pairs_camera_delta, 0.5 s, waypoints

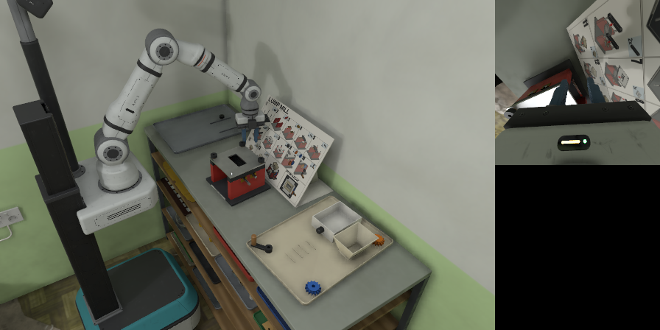R 11 -105 1604, 0 80 60, 97 -15 19, 38. Base. Camera 1018, 0 -80 -60

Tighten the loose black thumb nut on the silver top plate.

position x=-2 y=+24 z=-32 rotation rx=-0.2 ry=-0.1 rz=-0.6 grip=+1 | base forward=+0 left=+0 turn_left=+0.0
